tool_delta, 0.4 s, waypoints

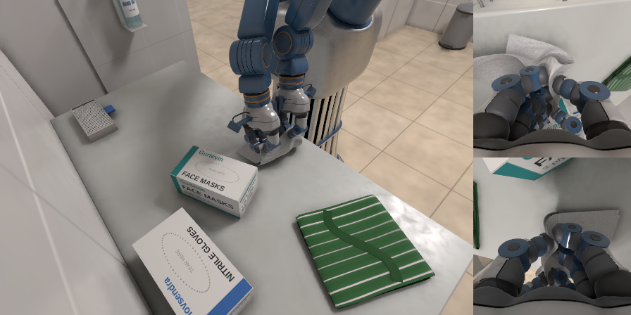R 35 470 446, 12 96 -25, -59 27 76, 0, tips 0 -9 112, 16 9 114, -16 9 115. L 102 474 496, -2 93 -36, 63 -26 -73, 0, tips 0 12 112, 15 -12 114, -16 -8 114. Camera 537, -6 75 66, 100 8 0

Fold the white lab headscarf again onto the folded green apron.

R488424519526507515500t500510493i500493496m501490493 L510588520478493514500t500492494i500507496m500508494
